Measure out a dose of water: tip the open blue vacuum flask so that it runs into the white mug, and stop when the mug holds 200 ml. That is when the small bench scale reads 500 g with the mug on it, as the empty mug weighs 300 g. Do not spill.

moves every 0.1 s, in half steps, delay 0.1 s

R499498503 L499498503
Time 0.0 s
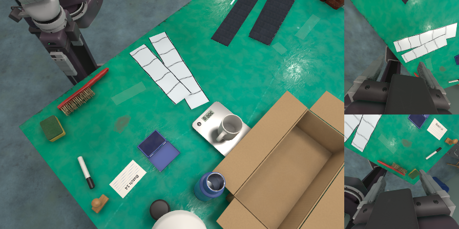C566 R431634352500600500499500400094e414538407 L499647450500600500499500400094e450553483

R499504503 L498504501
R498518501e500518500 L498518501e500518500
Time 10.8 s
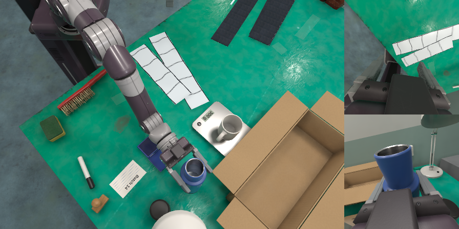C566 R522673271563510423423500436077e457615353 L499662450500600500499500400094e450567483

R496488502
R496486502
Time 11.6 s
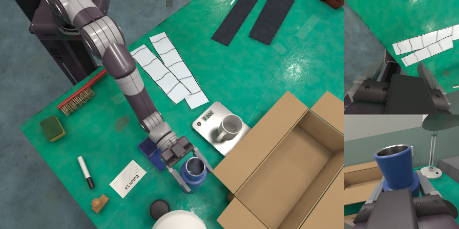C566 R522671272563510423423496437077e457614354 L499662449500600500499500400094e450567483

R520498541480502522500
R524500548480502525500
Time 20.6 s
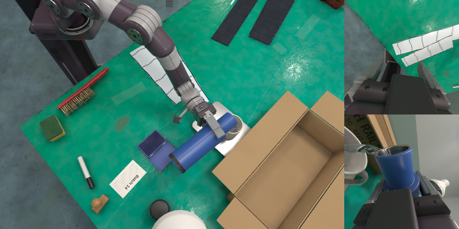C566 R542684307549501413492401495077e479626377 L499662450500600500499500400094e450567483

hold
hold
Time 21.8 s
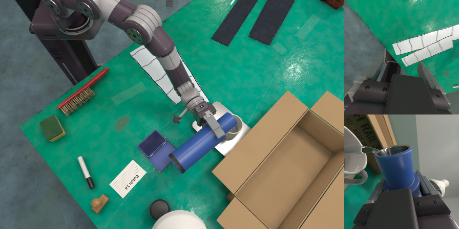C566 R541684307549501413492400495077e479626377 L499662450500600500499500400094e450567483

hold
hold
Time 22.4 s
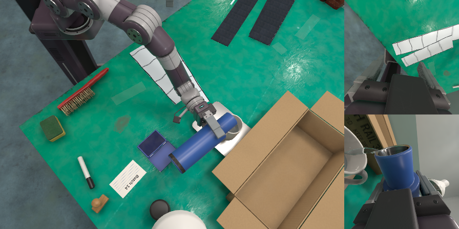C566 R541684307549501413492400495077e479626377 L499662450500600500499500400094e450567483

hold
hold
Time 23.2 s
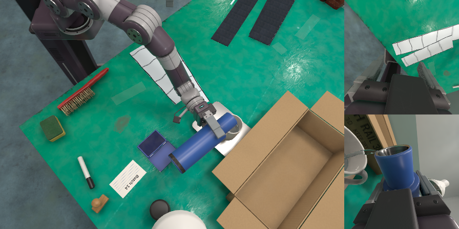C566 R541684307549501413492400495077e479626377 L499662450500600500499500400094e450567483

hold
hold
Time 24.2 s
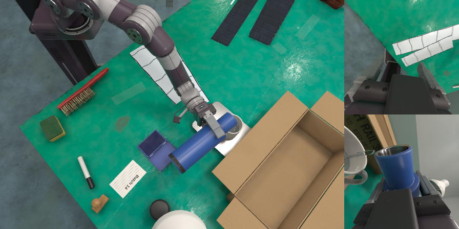C566 R541684307549501413492400495077e479626377 L499662450500600500499500400094e450567483

hold
hold
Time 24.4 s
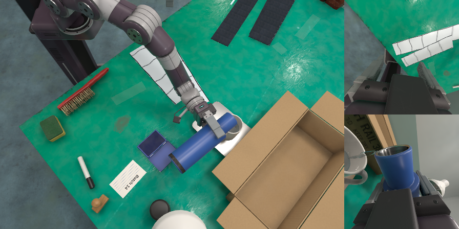C566 R541684307549501413492400495077e479626377 L499662450500600500499500400094e450567483

hold
hold
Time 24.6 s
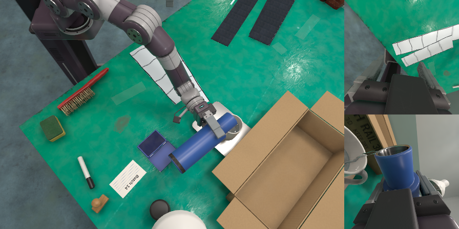C566 R541684307549501413492400495077e479626377 L499662450500600500499500400094e450567483

hold
hold
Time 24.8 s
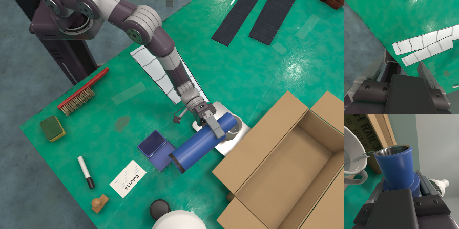C566 R541684307549501413492400495077e479626377 L499662450500600500499500400094e450567483

hold
hold
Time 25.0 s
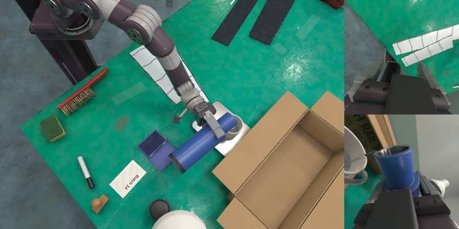C566 R541684307549501413492400495077e479626377 L499662450500600500499500400094e450567483

hold
hold
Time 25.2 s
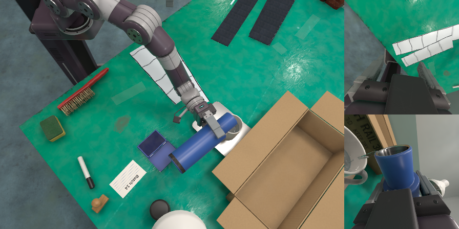C566 R541684307549501413492400495077e479626377 L499662450500600500499500400094e450567483

hold
hold
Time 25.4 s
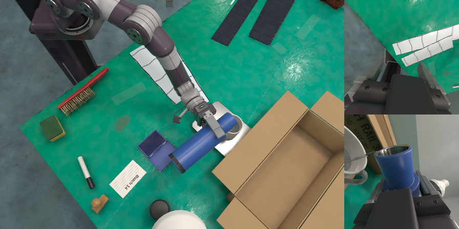C566 R541684307549501413492400495077e479626377 L499662450500600500499500400094e450567483

hold
hold
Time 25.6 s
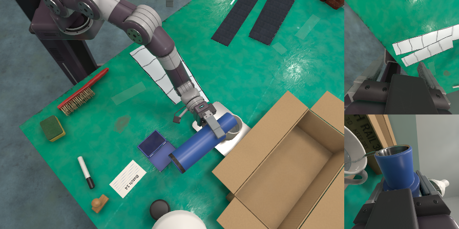C566 R541684307549501413492400495077e479626377 L499662450500600500499500400094e450567483

hold
R496498502503500496500
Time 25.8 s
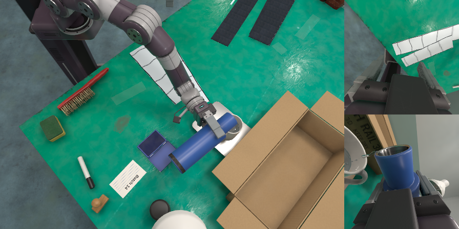C566 R541684307549501413492400495077e479626377 L499662450500600500499500400094e450567483

R496502500508500489500
R496502500511500483500
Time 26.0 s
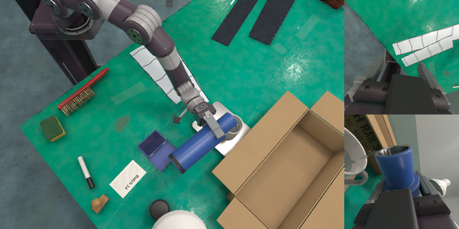C566 R541684307549501413489401492077e479626377 L499662450500600500499500400094e450567483

R496502502513500482500
R497500504513500479500
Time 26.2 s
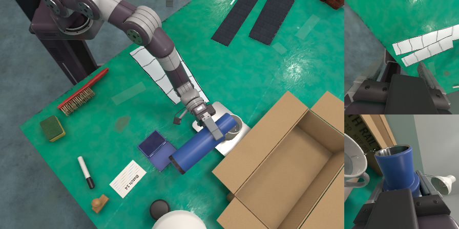C566 R541685306550502413481403487077e479626376 L499662450500600500499500400094e450567483

R497496504516500475500
R496490502516500475500
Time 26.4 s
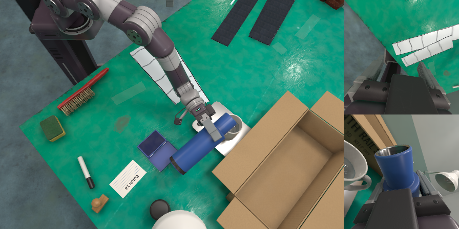C566 R541686307550503413472406480077e479626376 L499662450500600500499500400094e450567483

R495486498517500477500
R491480489516498475500
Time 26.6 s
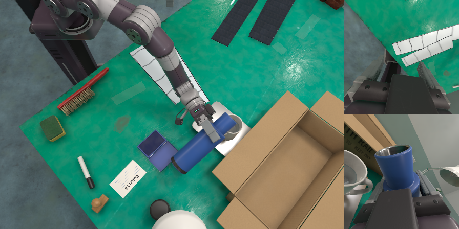C566 R541686306550505414462411473077e479626376 L499662450500600500499500400094e450567483

R487474480516498475500
R481472474517500477500
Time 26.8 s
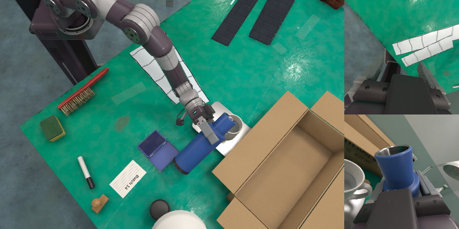C566 R540684305552505415453418466077e478624375 L499662450500600500499500400094e450567483

R479472470517500477500
R477472467518498474500
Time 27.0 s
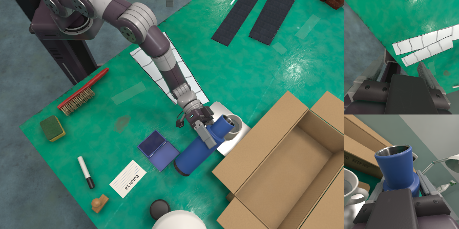C566 R539682302553507415445426460077e476621373 L499662450500600500499500400094e450567483

R473474463518498474500
R471476459517498477500
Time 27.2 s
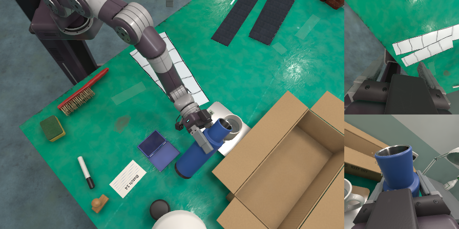C566 R537679298554508416438437454077e474619371 L499662450500600500499500400094e450567483

R469476456517498477500
R467480452519498476500
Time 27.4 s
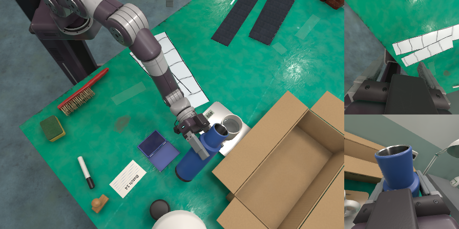C566 R534677293556508418433447449077e471617368 L499662450500600500499500400094e450567483

R466482450519498476500
R467484449519498476500
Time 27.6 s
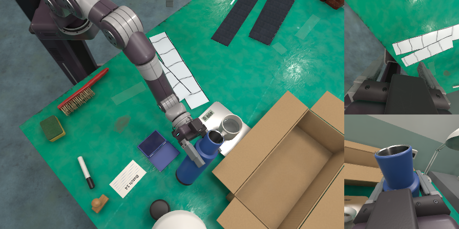C566 R530676287558509419428459444077e467615364 L499662450500600500499500400094e450567483

R468488451519498476500
R476498452519498476500
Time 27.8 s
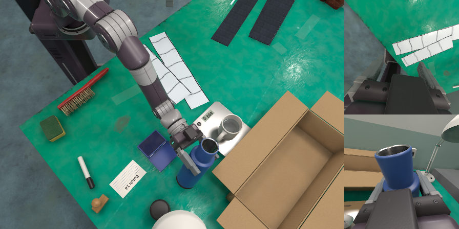C566 R528675282560509420425471441077e464615361 L499662450500600500499500400094e450567483

R485504451518498479500
R490508462515500482500
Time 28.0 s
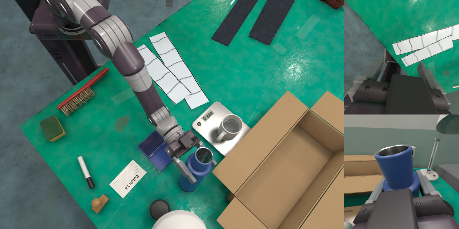C566 R526676276561509422424483438077e461617357 L499662450500600500499500400094e450567483

R494508473511500487500
R499506482509500491500
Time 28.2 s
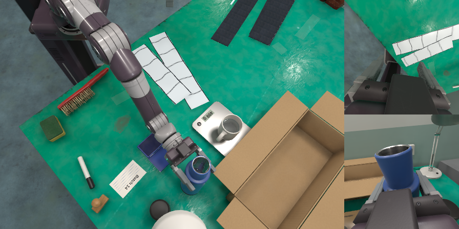C566 R525678272562510422423492437077e459620355 L499662449500600500499500400094e450567483

R500508488507500492500
R507512492503500494500
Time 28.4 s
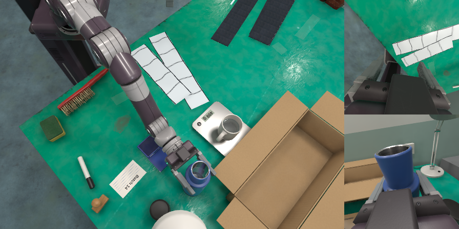C566 R525679270563510423423496437077e459623354 L499662450500600500499500400094e450567483

R512516493
R514512497
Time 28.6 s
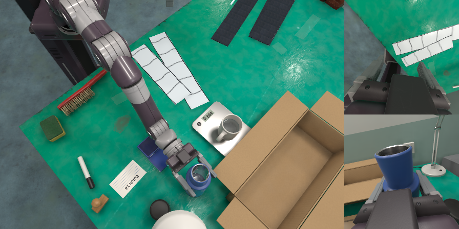C566 R527681269563510423423499436077e459626353 L499662450500600500499500400094e450567483

R511506499
R507502501
